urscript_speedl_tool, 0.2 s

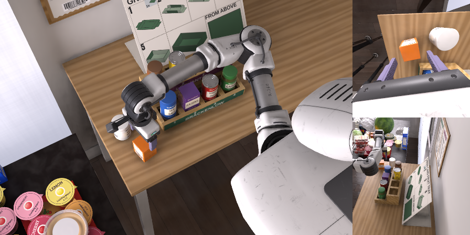R -96 1137 555, 0 100 0, -65 0 76, 79. Base. Camera 2067, 0 88 48, 100 0 0

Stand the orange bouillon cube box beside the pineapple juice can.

speedl(in_tool([0.003, -0.005, 0.006, 0.00, 0.00, 0.00]), a=5)
rq_move(72)
set_base([0.000, 0.000, 0.00])
